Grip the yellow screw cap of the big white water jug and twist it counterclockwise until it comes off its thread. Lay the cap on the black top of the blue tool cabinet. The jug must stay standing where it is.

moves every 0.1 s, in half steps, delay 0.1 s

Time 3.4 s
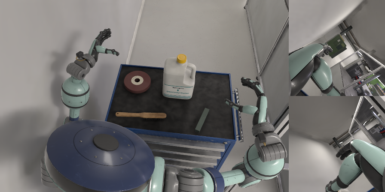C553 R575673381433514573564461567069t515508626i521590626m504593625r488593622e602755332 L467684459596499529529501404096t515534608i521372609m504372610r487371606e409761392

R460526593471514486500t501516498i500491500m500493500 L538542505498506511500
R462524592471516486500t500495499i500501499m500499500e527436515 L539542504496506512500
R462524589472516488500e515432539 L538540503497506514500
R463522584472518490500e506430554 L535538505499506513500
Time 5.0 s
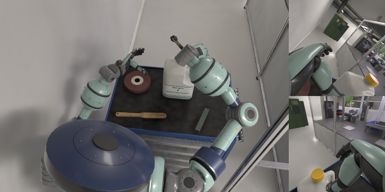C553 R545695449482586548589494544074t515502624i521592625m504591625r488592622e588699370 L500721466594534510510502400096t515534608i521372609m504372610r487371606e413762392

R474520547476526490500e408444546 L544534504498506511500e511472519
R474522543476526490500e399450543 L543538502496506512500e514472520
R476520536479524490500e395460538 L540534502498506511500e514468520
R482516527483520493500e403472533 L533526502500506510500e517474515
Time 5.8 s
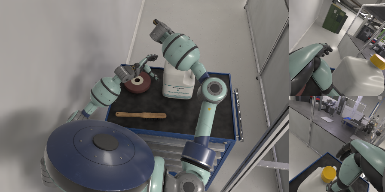C553 R537703464504597523598492518074t515502624i521592625m504591625r488592622e559681381 L515735468588547502502500400096t515534608i521372609m504372610r487371606e415755396

hold
hold
hold
R498500494 L499498496
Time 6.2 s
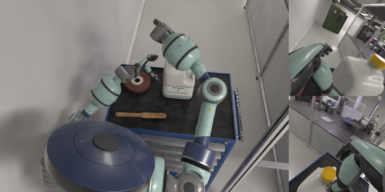C553 R537703464504597523598491518074t515502624i521592625m504591625r488592622e559681381 L515735468588547502502500400096t515534608i521372609m504372610r487371606e416755396

R499500491 L500496493
hold
R497500492
L499498496
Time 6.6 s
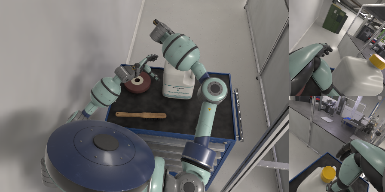C553 R537703464504597523598491518074t515502624i521592625m504591625r488592622e559681381 L515735467588547502502500400096t515534608i521372609m504372610r487371606e415755396

hold
R501500497 L502500496
R506512501500504500500e474508511 L519506496
R510528508500510500500e467508513 L538516498
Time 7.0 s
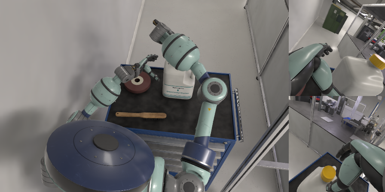C553 R537703464504597523598491518074t515502624i521592625m504591625r488592622e559681381 L515735467588547502502500400096t515534608i521372609m504372610r487371606e416755396

R510538510502514499500e463510516 L549522500
R509540506502516499500t500503500i500498500m500499500r500499500e460516520 L549522500t500499501i500503502m500502501r500501501
R503536501500516500500t500506500i500495500m500495500r500495500e461522517 L543520499500498500500t500495504i500506505m500505504r500505504
R499530496500512500500t500509500i500491500m500492500r500492500e462524519 L534516496t500492507i500509507m500508507r500508507
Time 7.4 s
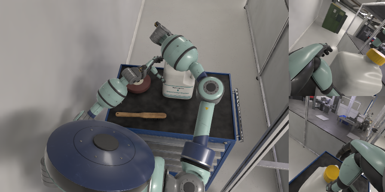C553 R539710467507597523599491508073t515503624i521591625m504591625r488592622e557681382 L524739468588547502502500400096t515534608i521372609m504372611r487371606e423755396

R498520494500508500500t500511500i500490500m500490500r500490500 L525510495t500490508i500511508m500510508r500510508
R500514493501506502500t500511500i500489500m500489500r500489500 L517508496t500491506i500511508m500511508r500511508
R500508493t500511500i500489500m500489500r500489500 L509502496t500493504i500511507m500512507r500511507
R498504494500502500500t500510500i500489500m500489500r500489500 Lt500498502i500504502m500501500r500506504
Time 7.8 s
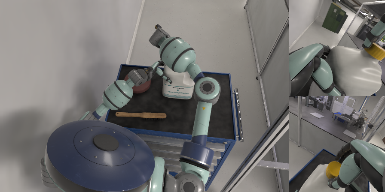C553 R539716467509597523600491501050t515515624i521580625m504580625r488581622e555683383 L530742468588547503503500400096t515525616i521383618m504383619r487382615e428756395

Rt500502500i500498500m500500499r500495500 Lt500493502i500511503m500502498
Rt501516496i499491498m500498498 Lt502480506i500517504m500506499
Rt503531491i499483496m500494497 Lt502475507i500519505m500508501
Rt504535489i499480495m500491498 Lt502479506i499520506m500511503
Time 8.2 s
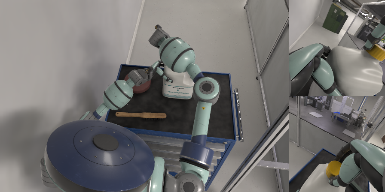C553 R539716467509597523600491500042t515518624i521576626m504575625r488572622e555683383 L530742469588547503504500400096t515516620i521388620m504388620r487388619e428756395

R503500493t504536488i500476494m501488497 Lt502473504i499525507m500514504r500504502
Ri500475493m501487497r500497500 Lt502473504i499526507m500515504r500507503
R505500494r500496500 Lm500515504
R505500494 Lt501472504r500506502
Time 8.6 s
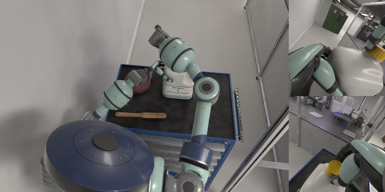C553 R539716467509597522600491500039t515521624i522576625m504575625r488572622e555683383 L530742469588546504504501400096t515514621i521389621m504390622r487390620e428756395

R505500494
hold
Lt501474504i499524506r501506502
Ri498477494
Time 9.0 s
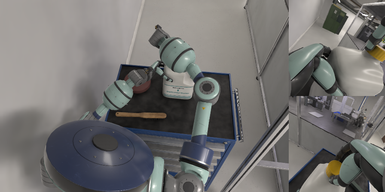C553 R539716467508597522600491500039t515520624i522575625m504574625r488568622e555683383 L530742469588547504504501400096t515514621i521389621m504390623r487391621e428756395

R505500497500496500500 Lt500477503i499523506m500513502
R505500497500482500500t504534488m500489497 Lt500479503i499521506r500507502
R505500497500460500500 Lt500481503i499519506
R505502497500432500500 Lt499483502i499519505m500513502
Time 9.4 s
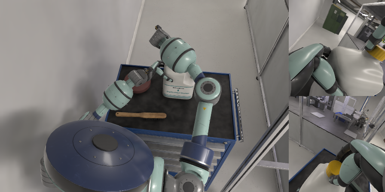C553 R539716467507597523599491506039t516520624i520575625m504574625r488568622e557683383 L530742469588547504504501400096t515514622i521388621m504390623r487391621e428756395

R504502499500410500500 Lt499485502i500518505m500512502r501507502
R502502499500396500500t495533489m502492498 Lt498487501
R500502500498390501500t491533489m502493499 Lt497488502i500519506
R497502499498394501500 Lr501508502
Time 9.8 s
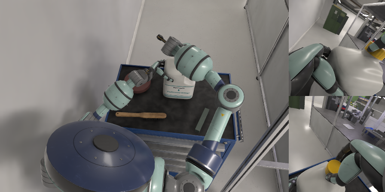C553 R540716466494597523580491559037t524521624i520575625m502571624r488568622e577684373 L530742469588547505505501400096t516513622i520388620m504389623r487391621e428756395

R500504500500402500500t495532489i500477494 Lt497487502i500520506
R502506499500410500500t499531490m502489497e526538492 Lr501507502
R502506499500418500500t501530491i499478495
R500508500500424500500t501528492i499480495m501489497
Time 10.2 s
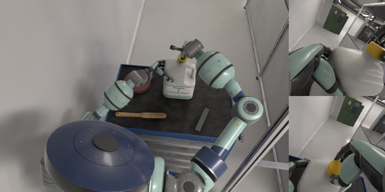C553 R540715466480597513521491597039t514521624i522576625m503575625r488568622e591690365 L530742469588547505505501400096t515515621i521389621m504390623r487392621e428756395

R500508500500440500500t501513498i499491499m500495499
R499508498500460500500t500501500i500501500m499500500
R498508497501486502500t500501500m500501500r500501500
R498508497501508502500t500500499i500501500m500502500
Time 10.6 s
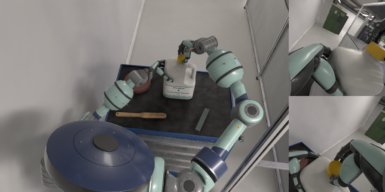C553 R540715466477597504478491597041t514519624i522576626m503575625r488568622e591695366 L530742469588547504504501400096t515515621i521389621m504390623r488392621e428756395

R499504496500534500500i500501500r500502500
R498500494500558500500t500500499i500503500m500502500r500503500
R495496493501572502500t501496500i500506500m500505500r500507500
R494494495501580502500t502491501i500508500m501508500r500513500 Lt497486502i500518505m499511502r501507502
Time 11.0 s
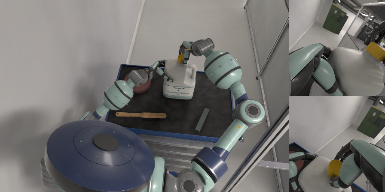C553 R540716466478597508500491600045t513517623i522578625m503577625r488570622e592693364 L530742469588547504504501400096t515515621i521389621m504391623r488392621e428756395

R497494495501588502500t502492501
R497496495500594500500t501496501i499502500m501503500
R497496495502602499500i499499500
R495494496502606499500t500501500m500499500r500501500
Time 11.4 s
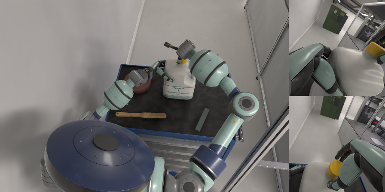C553 R540716467486597520559492580061t515509624i521585626m504584625r488583622e584685369 L530742469588547504504501400096t515515621i521389621m504391623r488392622e428756395

R497494495500604500500i500499500
R495496493500594500500t500503500i500498500m500498500r500497500 Lm499512502r501508502
R497498492499568498500t500506500i500495500m500495500r500494500 Lt498485503
R499498491499538498500t500509500i500492500m500492500r500491500 Li499518505
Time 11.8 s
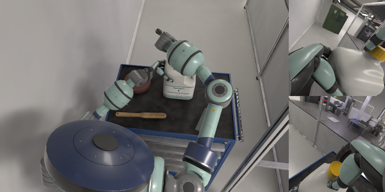C553 R539716467505597523599492513057t515511624i521583626m504583625r488582622e558682382 L530742469588547504504501400096t515515621i521390621m504391623r488393622e428756395

R502498492500504500500t500511500i500490500m500490500r500490500 Lr500508502
R503500493500474500500t500510500i500489500m500489500r500495500e509502499
R502500496500440500500t500503499i500497499m500499499
R501502494500414500500t501518496i500491498m500497499
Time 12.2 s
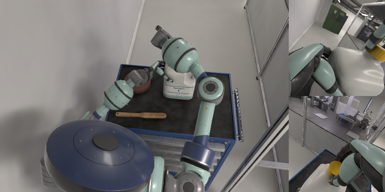C553 R540715467505597523598491517042t516518625i521575626m504575626r488572622e564680379 L530742469588547504504501400096t515516621i521390622m504391623r487393622e428756395

R501504494498398501500t502532490i500484496m501493497 Lt498485503i500516505m500511502
R502502496498394501500t502534488i500481495m501490497
R505502497500398500500t502536487i499477494m501486496
R504502499500406500500t502535488r500496500 Lt499487503r501508502
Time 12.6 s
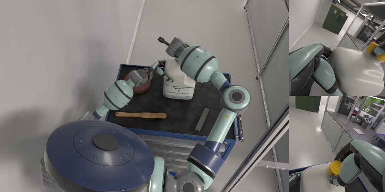C553 R539715466490597521568491573039t516522624i521575625m504577625r488573622e581683370 L530742469588547504504501400096t515515621i521389622m504391624r487393622e428756395

R504502499500414500500
R504504499500420500500 Lt499488502i499515504m499510502
R504504502500424500500t501534488i500479495m501487497 Lt499488502
R504504502500436500500t500520495i500488498m500493499 Lt499489502i499514504
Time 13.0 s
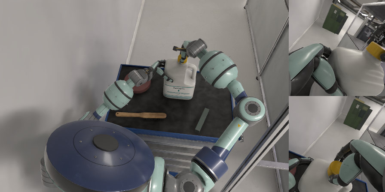C553 R539715466479597511510491599038t516521624i521574625m504576625r488569622e591690364 L530742469588547504504501400096t515516621i521390622m504391624r488393622e428756395

R503506501500456500500t500502500i500499500m500499500r500501500
Rt499500500i499501500m500501500
R499506498498502501500i500502500m500502500r500502500
R501504497499526503500t498501500i500502500m500502500r500502500
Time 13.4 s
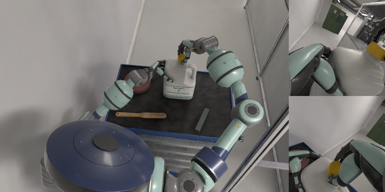C553 R539715466477597504476491597042t518518625i521574625m504575625r488570622e591694366 L530742469588547504503501400096t515515621i521390621m504391624r488393622e428756395

R502500496501552502500i500502500m500502500r500502500
R499498496500570500500t500498499i500505500m500505500r500505500
R495496496500578500500t500493499i500508500m500508500r500511500e463482528
R495496496501584502500t500491499i500507500m500507500r500511500
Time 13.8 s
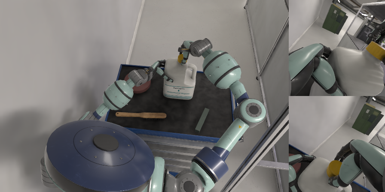C553 R540715466479597511509491599047t515516624i521577625m504578625r488573622e592690364 L530742469588547504504501400096t515515621i521389621m504391624r488393622e428756395

R497496495501588502500t499494500i500504500r500508500
R497494495502598499500t499499501i500501500m501500500
R497496495500606500500
R497494495500606500500i500499500m500498500
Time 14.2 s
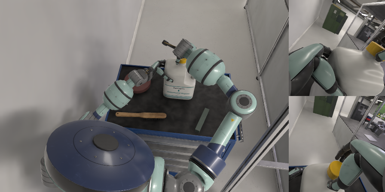C553 R540715467489597522568491573061t515509624i521584625m504585625r488584622e582684370 L530742469588547504504501400096t515515621i521390621m504391624r488393622e428756395

R497496495502602499500t500502500m500499500r500499500
R497496492501580497500t500505500i500495500m500496500r500495500
R498498489499552498500t500508500i500492500m500493500r500492500
R500498490500518500500t500510500i500490500m500490500r500490500
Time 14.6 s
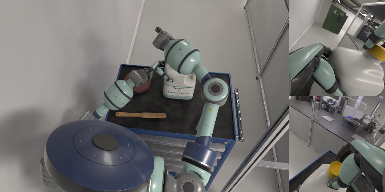C553 R540715467506597524599491512056t515512625i521582625m504583625r488582622e560682381 L530742469588547504503501400096t515515621i521390621m504391624r488393622e428756395

R503500493500488500500t500511500i500489500m500489500r500489500
R504500495500452500500t500500499i500499500m500501500r500497500
R501502494498422501500t501513497i500493499m500499499
R501502494498404501500t502527492i499486496m500495497
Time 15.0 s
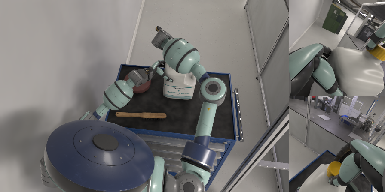C553 R540715467505597524598491519042t515518625i521575626m504575626r488571622e562681380 L530742469588547504503501400096t515515621i521390621m504391624r488393622e428756395

R502500496497396499500t502535489i499480495m500490497
R503500498499396498500t502533489
R505500497500402500500t502535488i500477494m501487497r500497500
R506500498501408502500i500476494m501486497r500496500e539536483
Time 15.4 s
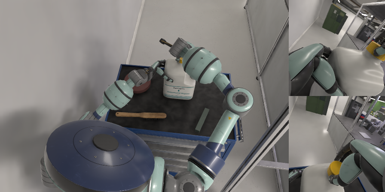C553 R539715466486597519552491585039t516522624i521575625m503576625r488573622e587686367 L530742469588547504503501400096t515515621i521389621m504391624r488393622e428756395

R506500501501418502500
R506502501500424500500m501487497
R503500501500432500500t501536487i498479494
R503498501500448500500t501535488m501488497
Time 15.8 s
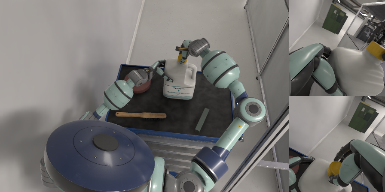C553 R539714466478597509501491600038t516521624i522574625m503575625r488569622e592691364 L530742469588547504503501400096t515515621i521389621m504391624r488393622e428756395

R502496499501466502500t501534489i498480495m501489497
R502496499501484502500
Rt500533489i499481495
Rt500532489m501490497
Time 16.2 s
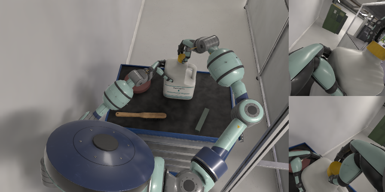C553 R539714466476597503474490596039t516520624i521574625m504575625r488569622e591694366 L530742469588547504503501400096t515515621i521390621m504391624r488393622e428756395

Rt500531490i500482495 Lt498488502i500514504m499512502r500509502
R502490499498502501500 L503500493t500493502i500507503m500506501r500505501
R502472499498504501500 Lt500499500i500501500m500501500r500501500
R505460489500508500500 L500500493t500501500i500499500m500499500r500499500
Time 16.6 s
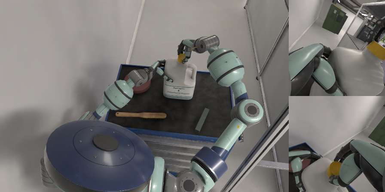C553 R539713466476597503474491596039t515520624i522573625m504575625r488569622e591694366 L530742469588547504503501400096t515515621i521389621m504391624r487393622e428756395

R512462468500508500500 Lt500501500m500499500r500499500
R522476444500508500500t503529491i498484496 L501498494t500501499i500500499m500500499r500499500
R532492420500510500500t503522495i498488498m501491498 Lt500501499m500499499r500499499
R538512408498510501500t503524494i498487497 Lt500504497i500497497m500496497r500496497
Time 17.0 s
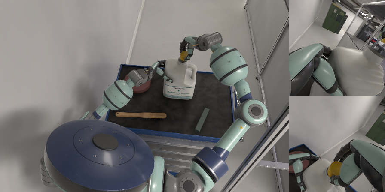C553 R542706460477597504479491597039t513521624i522573625m504576625r488569622e594691361 L530742468588547503503501400096t515517620i521386620m505388623r487391621e428756395

R538534411499508503500t504528492i499484496m500490497 Lt502510494i500491494m499491493r500491493
R533556421498506501500t504532490i499482495m500489497 Lt499511494i500488491m499488491r500487491
R530570431498504501500t504535489i499480495m500488497 Lt497511492i500488491m500488491r500487490
R524578440498504501500t504533489 Lt499508494m500491494
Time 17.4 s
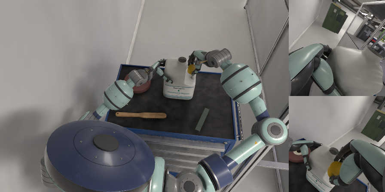C553 R550713443477597506486490598039t514521624i522573625m504576625r488569622e607696345 L531742468588547503503500400096t516526616i521379614m504380616r487382615e428756395

R521586449t504530491i498483496m501489497e521534464 Li500497498r500494494
R518592456499502498500t503525494i498485497m501490498e516530470 L491494494t501502497r500496497
R513594462499502498500t503524494 L474484494m500500499
R507596468498502501500i499485497 L451472495
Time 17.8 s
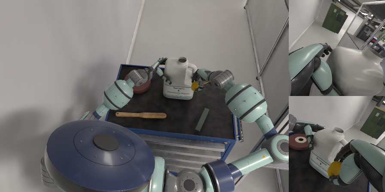C553 R556732432477597507488490599039t515521624i521574625m504576625r488569622e614704332 L530742468588547503503500400096t515534609i521372609m504371611r487372607e427756395

R506598477498502501500t502524494 L424458496
R505600482500502500500i499486497m501491498 L409450495e428474516
R501600484 L405448493e423468515
R499596488500502500500 L422458493
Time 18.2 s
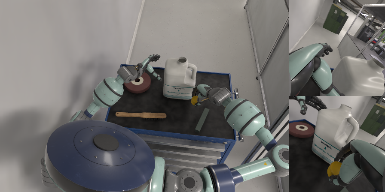C553 R557753428477597506490491599039t515520624i521574625m504575625r488569622e616710326 L516734468588547503503500400096t515534608i521372609m504372610r487371606e416754397

R497586492 L459476494
R498572497
R499556498
R499536498
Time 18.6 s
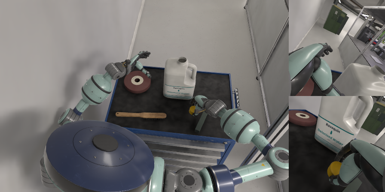C553 R557773427476597507491491599039t515520624i521574625m504576625r488569622e616717327 L505729467588547503503500400096t515534608i521372609m504372610r487371606e407751397

R498514497
hold
hold
hold
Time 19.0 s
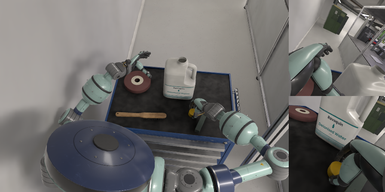C553 R557777427476597507491491599039t515521624i521574625m504576625r488569622e616717327 L505729468588547503503500400096t515534608i521372609m504372610r487371606e407751397

hold
hold
R496496498
R494496499
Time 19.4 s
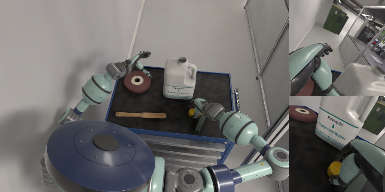C553 R557777427476597507491491599039t515521624i521574625m504576625r488569622e616717327 L505729468588547503503500400096t515534608i521372609m504372610r487371606e407751397

hold
hold
hold
R499502496
